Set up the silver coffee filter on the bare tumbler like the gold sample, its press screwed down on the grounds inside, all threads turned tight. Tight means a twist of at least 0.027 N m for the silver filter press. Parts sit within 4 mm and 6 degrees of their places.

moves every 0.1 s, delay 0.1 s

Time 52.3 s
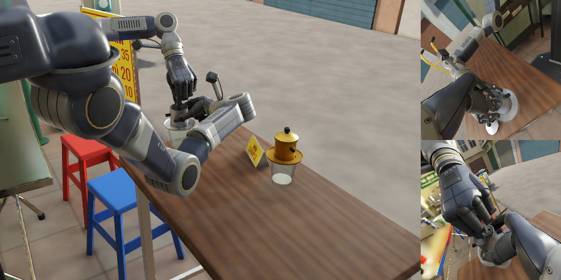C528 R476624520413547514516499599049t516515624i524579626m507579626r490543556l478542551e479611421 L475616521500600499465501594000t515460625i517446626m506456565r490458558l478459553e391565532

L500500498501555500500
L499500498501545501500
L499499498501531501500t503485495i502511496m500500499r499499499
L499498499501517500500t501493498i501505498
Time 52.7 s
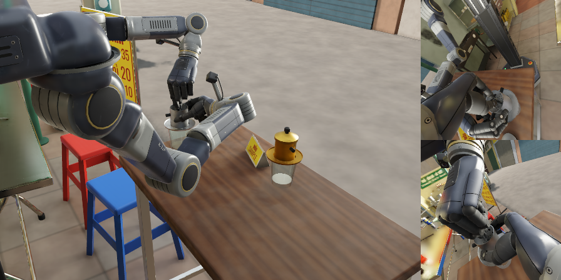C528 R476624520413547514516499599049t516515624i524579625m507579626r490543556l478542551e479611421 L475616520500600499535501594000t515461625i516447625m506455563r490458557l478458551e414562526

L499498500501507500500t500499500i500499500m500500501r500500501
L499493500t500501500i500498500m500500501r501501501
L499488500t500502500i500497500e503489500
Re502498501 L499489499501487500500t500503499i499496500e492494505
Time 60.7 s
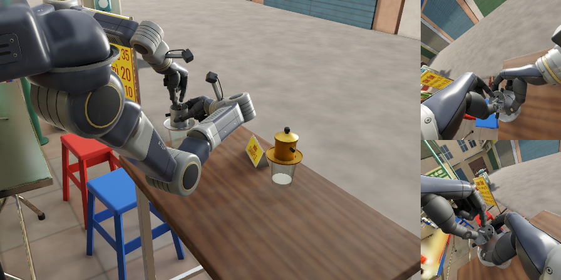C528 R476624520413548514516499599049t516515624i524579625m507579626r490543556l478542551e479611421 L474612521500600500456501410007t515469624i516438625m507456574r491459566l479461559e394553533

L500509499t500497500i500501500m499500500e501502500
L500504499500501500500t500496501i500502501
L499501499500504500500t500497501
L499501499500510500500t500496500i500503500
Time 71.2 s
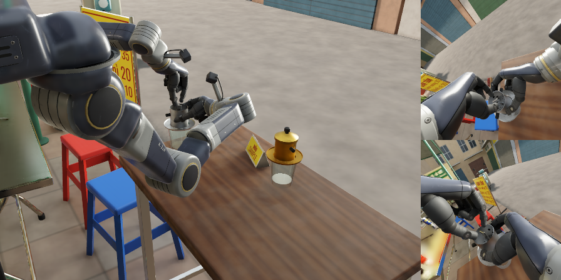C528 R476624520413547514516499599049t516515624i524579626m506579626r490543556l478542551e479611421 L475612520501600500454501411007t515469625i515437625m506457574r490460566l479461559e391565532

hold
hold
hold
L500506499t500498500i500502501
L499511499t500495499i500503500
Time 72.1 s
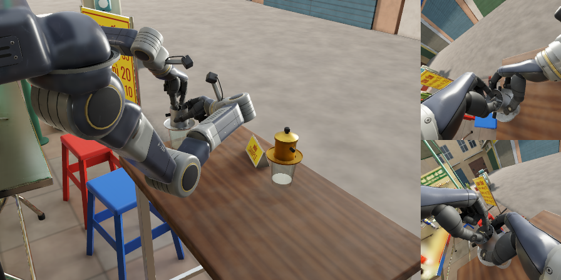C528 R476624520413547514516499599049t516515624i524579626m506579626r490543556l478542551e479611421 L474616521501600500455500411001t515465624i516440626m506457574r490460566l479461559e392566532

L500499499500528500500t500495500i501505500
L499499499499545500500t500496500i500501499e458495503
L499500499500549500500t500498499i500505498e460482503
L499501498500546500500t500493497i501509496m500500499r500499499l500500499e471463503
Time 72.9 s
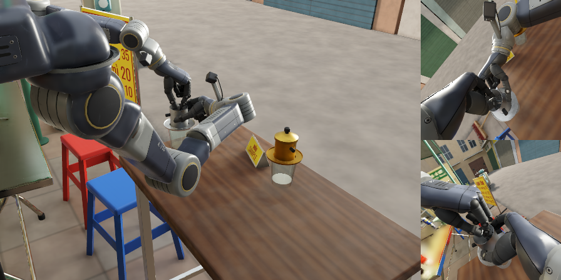C528 R476624520413547514516499599049t516515624i524579626m506579626r490543556l478542551e479611421 L475616521499600500400499492000t515460624i516445625m506456572r490460564l479461558e373552534

L500499499499538499500t502492497i502509497m500500497r500499498l501499498e509524500
L500499499499541500500t501490496i502510496m500500497r500499497
L500499498500545500500t501488496i501512496m500500497l500500498
L500499498501550500500e542511498
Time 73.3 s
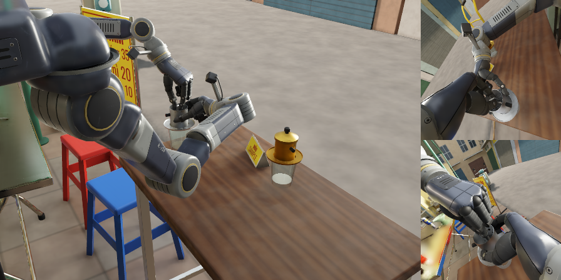C528 R476624520413547514516499599049t516515624i524579626m506579626r490543556l478542551e479612421 L475616521500600499411500546000t515460624i517446625m506456568r490459561l479460555e376561534

L500499498500554500500t502486495i502514495m500500497r500499498l500499498
L500500498500556500500e557497491
L500500498500556500500t502485494m500499498r500499498l500499498
L500499498501556500500e560489481
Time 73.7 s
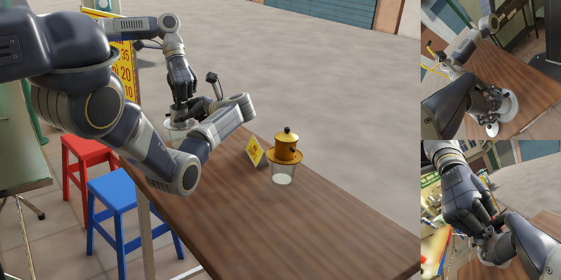C528 R476624520413548514516499599049t516515624i524579626m506579626r490543556l478542551e479611421 L475616521500600499470501595000t515460624i516447625m506456565r490458558l479459553e396564532

L500499498501548500500t502485495m500499498r499499498
L499499499501534501500
L499499499501520501500t501492498i501506498m500500499r500500499
L499498499501509500500t500500499i500499500m500500501r501501501
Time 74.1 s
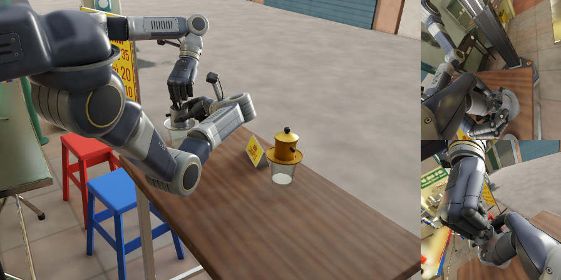C528 R476624520413547514516499599049t516515624i524579626m506579626r490543556l478542551e479611421 L475616520500600499538501593000t515461624i516447625m506455563r490457557l478459552e416561525

L499494499t500501500i500498500
L499489500t500502500i500497500r500500501
L499489500502490500500t500502500i500496500e494493505
L499494500501473500500t500506499i499492500m500500502r500501502l500500501e478498512
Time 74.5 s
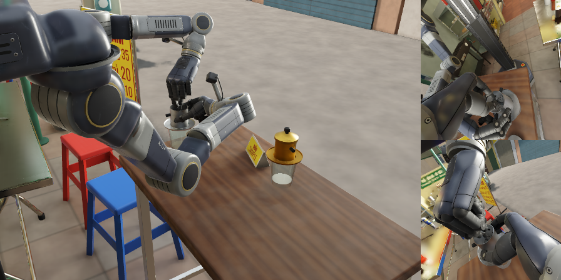C528 R476624520413548514516499599049t515515624i524579626m506579626r490543556l478542551e479611421 L475615520500600499545501589000t515464625i516446625m506455564r491458557l478459552e418560524

L499498500500459500500t500505500m500499504r500501502l501502503e463507516
L499500500500450500500m500501506r500501506l500502505
L499500500500446500500m500500504l500501503e445510515
L499500499500444500500l500500502
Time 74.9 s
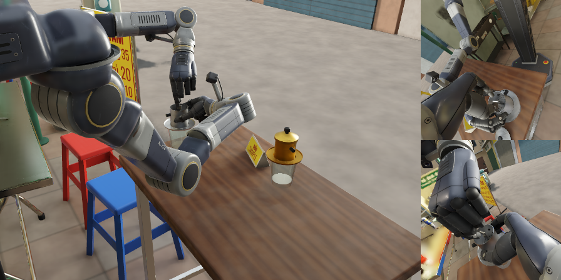C528 R476624520413548514516499599049t515515624i524579626m506579626r490543556l478542551e479610421 L475612520499600500492500600007t515469625i516438625m506455568r491459560l479461554e403561530

L499500499500444500500m500500502r499500502l500500502e445501507
Rt501524495i498488499m500489498 L500499499500445499500m500500502r499500502e452491504
L500499499500450499500m500500502e464477502
L500499498500458499500m500500502l501500502
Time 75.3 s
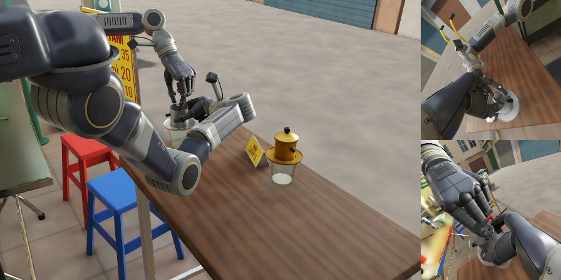C528 R476624520413547514516499599049t516515624i524579626m506579626r490543556l478542551e479611421 L475613521499600500421499561007t515469625i516437625m506455571r490459564l478461557e380561534

L500500499501463499500r500500501e487467499
L500500499501465499500
L499500498500467499500m500501501
L500500497499468500500e506484499
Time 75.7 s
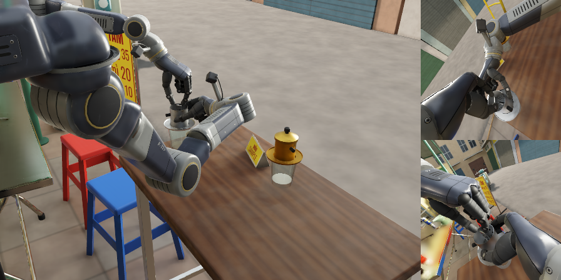C528 R476624520413548514516499599049t516515624i524579626m507579626r490543556l478542551e479611421 L475613521500600500400500507007t515469625i516438625m506455573r490459566l479461559e373546533

L500499498499468500500m500501501e510508501
L501499499500462500500e514532504
L501499500501455500500e526541504
L501499500501452500500e538533500
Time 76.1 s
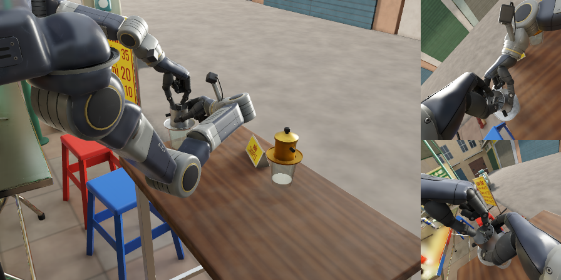C528 R476624520413547514516499599049t516515624i524579626m507579626r490543556l478542551e479611421 L474613521500600499409499458007t515469625i516438625m507457574r490459566l479461559e377548534

L500499499501454500500
L500500498501466500500
L500500498500483501500
L499500499500495501500
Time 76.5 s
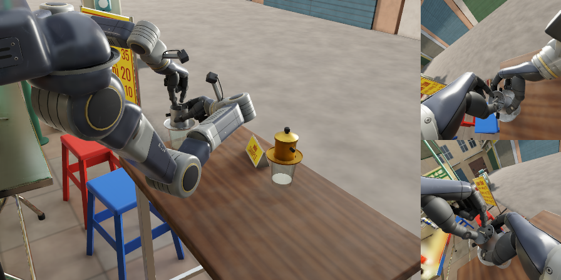C528 R476624520413547514516499599049t516515624i524579626m507579626r490543556l478542551e479612421 L475612520501600500448501415007t515469625i516438625m507457574r490459566l479461559e391557533

hold
hold
L500506499t500496499i500503499
L500511499t501491498i501507498m500500498r500500498l500500498
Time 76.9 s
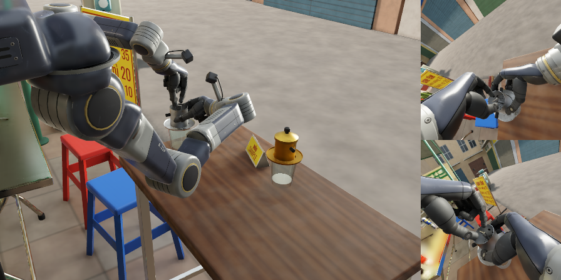C528 R476624520413548514516499599049t516515624i524579626m507579626r490543556l478542551e479612421 L474613520501600500456500410007t515469625i516438625m507457574r490459566l479461559e393558533

L499510499t500494500i500504501m500500501r500501500l500500501
L499505499500501500500i500501501m500500501l500500501
L499501499500504500500t499499501i500502501
L500499499500510500500t500496500i501506500e490496502
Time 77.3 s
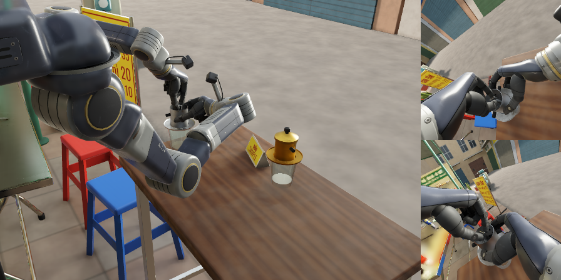C528 R476624520413547514516499599049t516515624i524579626m507579626r490543556l478542551e479612421 L474616520500600500455500411000t516463624i516442626m507457574r490460566l479461559e393560533

L500499500500526500500t500495500i500501500
L499500499500541500500t500499499i500503499e462494503
L498500499500545500500t500494498i501507497m500500499r500499499l500500499
L499500499499543500500t500494497i501509497m500500497r500500497l500500497e470488500
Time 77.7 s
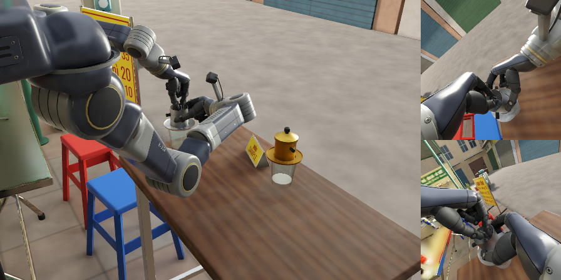C528 R476624520413547514516499599049t516515624i524579626m507579626r490543556l478542551e479611421 L474616521500600500426500433000t516460625i516443626m507457574r490460566l479461560e383558534

L500500499499541500500
L500499499500538499500t501494498m500500497r500500497
L501499498500536499500t501492498i502509497m500500497r500500497l501499498
L501499499499536499500t501491497i502510497m500500497l501499498
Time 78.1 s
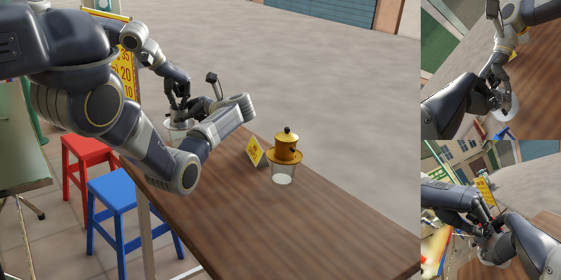C528 R476625520413548514516499599049t516515624i524579626m507579626r490543556l478542551e479610421 L475616521499600500401499487000t515460624i516445625m507457572r490460563l478461557e373555534

L500499499499537499500t501489496i502510496m500500497r500499497l501499498e507520499
L500500498500538500500t502488496i502511496m500500497l500499498e515516500
L500500498500543500500t502487495i502513495m500500497r500499498l500500498
L500499498500549500500t502486495m500500497r500499498l500500498e538512499
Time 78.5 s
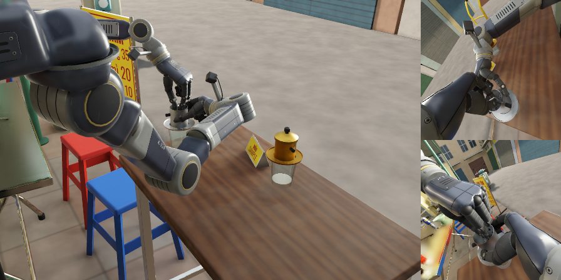C528 R476625520413548514516499599049t516515624i523579626m507579626r490543556l478542551e479611421 L475616521500600500409500541000t515460624i517445625m507456568r490459560l479460554e375562533

L500500498500551500500
L500500498500552500500m500499498r500499498l500499498e552497494
L500500498500552500500
L500500498501550500500
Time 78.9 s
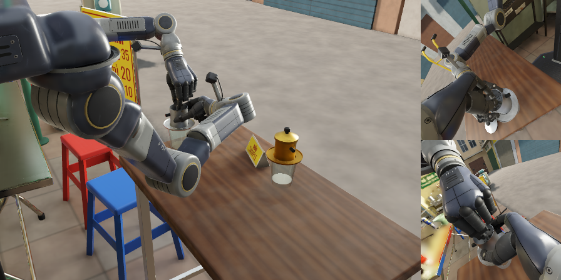C528 R476625520413548514516499599049t516515624i523579626m507579626r490543556l478542551e479611421 L475616521500600499461501592000t517460624i517445625m507456565r490458558l478459552e393565532

L499500498501540500500t497486495m500499498r500499499
L499500499501528501500e532491488
L498500499501515501500t492486494
Lt494489496i502512496
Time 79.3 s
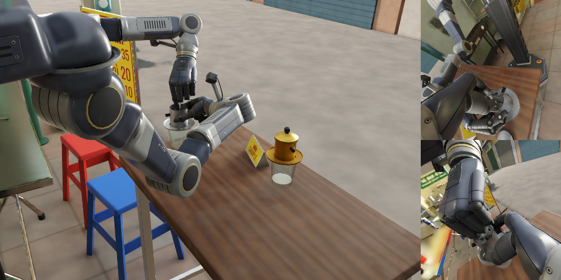C528 R476625520413547514516499599049t516515624i523579626m507579626r490543556l478542551e479611421 L476616520500600499519501598000t522460624i516445626m507455563r490458557l478459551e411562527

L498499500t497496499i501505499
L498497500t499501500i500499500m500500501
L498488500t499502500i500498500
L499478500t499503500i500497500
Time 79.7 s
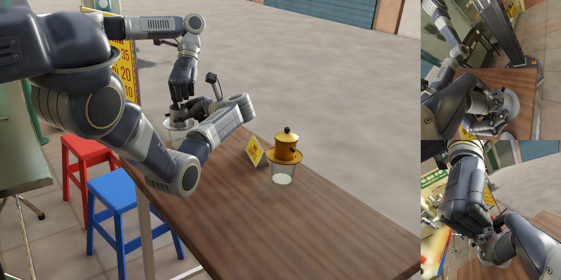C528 R476625520413547514516499599049t517515624i523579626m507579626r490543556l478542551e479611421 L476616520500600499523501597000t523461625i516444626m507455562r490457556l478459551e412561527

L499482499t499504500i500497499
L499493499t497508500i499493499m500500502r500500503l500501503
Lt495507500m500502506r500501504
Lt494505500m500501504l501503504
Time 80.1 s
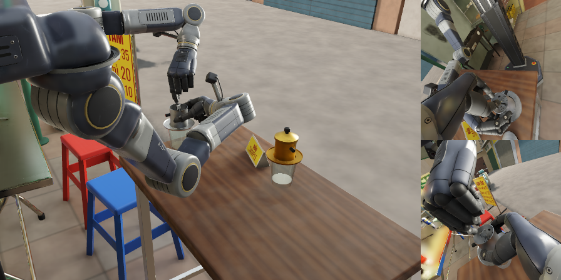C528 R476625520413548514516499599049t516515624i523579626m507579626r490543556l478542551e479611421 L475610520500600500523500597004t522466625i516440625m507454564r490457557l478459552e412558527

Lm500501507r500503504l501501505
Lr500502504
Rt499519497i500490499m499491498 Lm499501505
Rt500507499i500496499m500496499 Lm499500502r500500502l500500502
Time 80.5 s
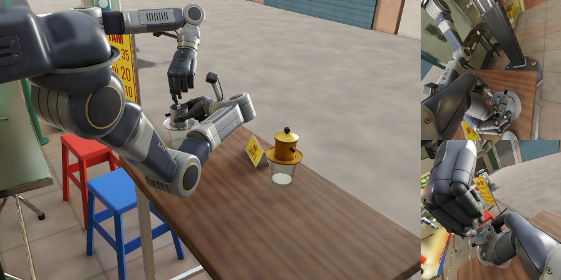C528 R476625520413548514516499599049t516515624i523579626m507579626r490543556l478542551e479611421 L475610520500600500523500597010t516471625i515435625m507456571r490460563l479461558e412558527

R499499498t500499500i500501500m500501500 Lt499500500m500500502r500500502
Rt500498500i499502500m500502500 Lm500500501
Rt500497500i499503500m500503500
R500499499t500496500i500504500m500504500
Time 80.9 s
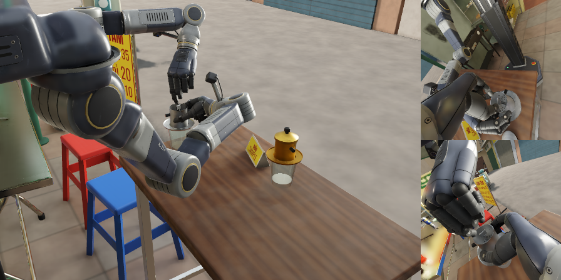C528 R476625520413548514516500599054t516513624i524581626m507581626r490543556l478542551e479611421 L475610520500600500523500597010t515471625i515435625m506457574r490460565l479461559e412558527

Rt499490500i500510500m500510500r500499502l500500502
Rt499487500i500512499m500512499r500498506l501498505
Rt499490500i500509499r500499504l500499503
Rr500499507l501498505
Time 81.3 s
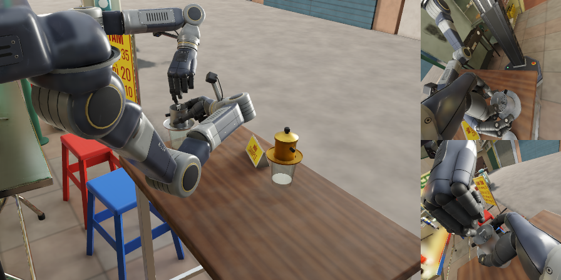C528 R476625520413548514516500599071t515504624i523590626m507590626r490542558l478541553e479611421 L475610520500600500523500597010t515471625i515435625m506457574r490460565l479461560e412558527

R500498499m499501500l500499504
R503494498r500499505l501499504
R507489497r500500502
R512482496r500500501 L500495499
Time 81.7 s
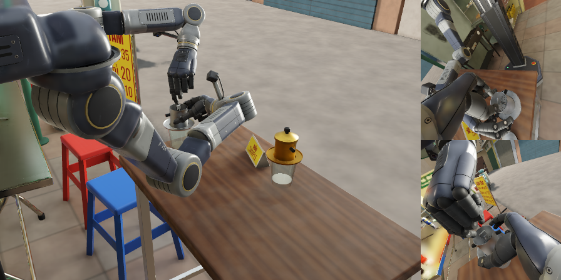C528 R477623520413548514516500599081t515499624i524594625m506594625r490540565l479539559e479611421 L475610520500600500523500597010t515471625i515435625m506457574r490460565l479461560e412558527

R516476495 L500490499500498500500
R517471489 L502488500500493500500
R517469482 L504490502500488500500
R522474471 L508495505500484500500
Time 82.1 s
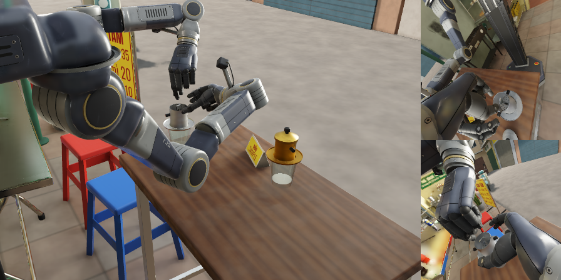C528 R484612517413548514516499599081t515499624i524594625m506594625r490540566l479539559e483608421 L476606521500600499516501599010t515471625i515435625m506457574r490460565l479461560e411557527

R527480463 L511499508500482500500e502498500
R529486462 L512503508500482500500
R527490467500499501500 L512505508501482500500t500501500i500499501
R520494476 L511508508501482500500
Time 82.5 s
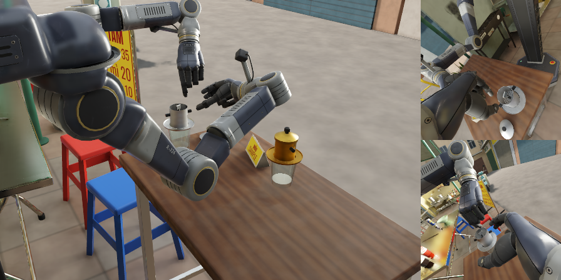C528 R496605502413548515516499599081t515499624i524594625m506594625r490540566l479539559e488609416 L481606525499600499490501599010t515471625i515435625m506457574r490460565l479461560e410557528

R512497485 L511508508500482499500t500502500i500499500
R505499492 L510509508500481499500
R501499497 L509509507500481500500t500502500i500499500
L509510506500482500500i500499500e494503501
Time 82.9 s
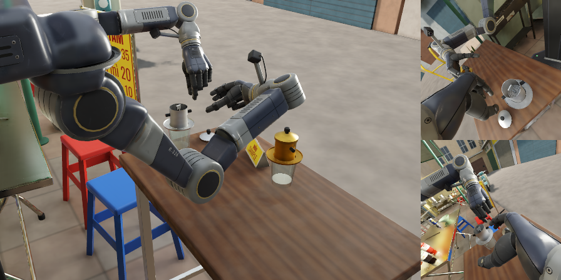C528 R501603497413547514516500599081t515499624i524594625m506594625r490540566l479539559e490609414 L486610529499600499462500593012t515473625i515434625m506457574r490460565l479461560e408560528

L509511506501482500500i499498500
L509511506501482500500
L509512506500482499500t500502500i499498500
L509512505500482499500i500498500
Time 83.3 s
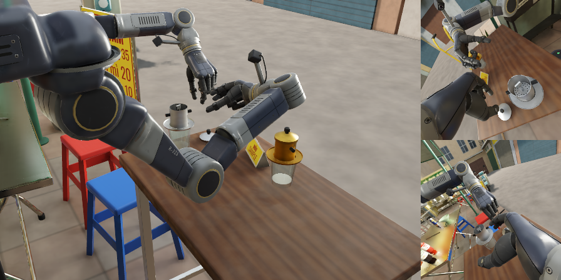C528 R501603497413547514515500599081t515499624i524594625m506594625r490540566l479539559e490608414 L491616532499600499439500579014t515474625i515433625m506457574r490460565l479461560e406562529

L508513505500482500500
L507513505500482500500
L506513505501482499500i500499500e493504502
L506514503501482499500e493503502
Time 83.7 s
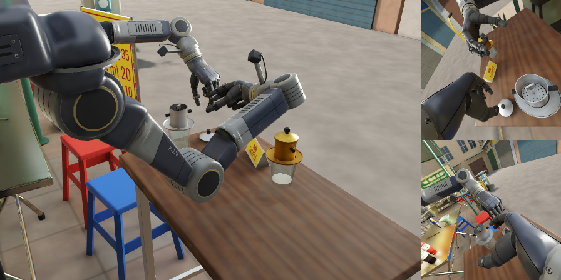C528 R501603497413547514515500599081t515499624i524594625m506594625r490540566l479539559e490608414 L494621535499600499419500559017t515475625i515431625m506457574r490460565l479461560e403566530

L506514503500482500500e494504500
L504515502500482500500e494505500
L503515502501482499500e493504501
L502514501501484499500e495502501
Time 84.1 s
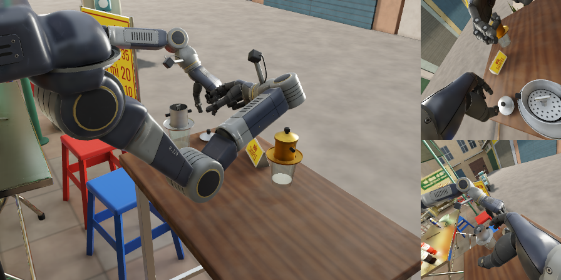C528 R501603497413547514515500599081t515499624i524594625m506594625r490540566l479539559e490608414 L497628537500600499406500535017t515476625i515430625m506457574r490460565l479461560e399567530

L501513501500486500500
L500509500500489500500
L500506499500493500500
hold
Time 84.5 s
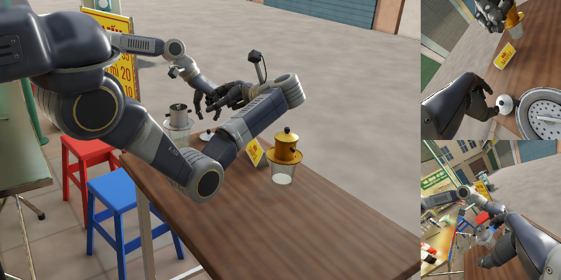C528 R501603497413547514515500599081t515499624i524594625m506594625r490540566l479539559e490608414 L497633537500600499401500516017t515476625i515430625m506457574r490460565l479461560e397567531

hold
hold
L500506499
L500513498
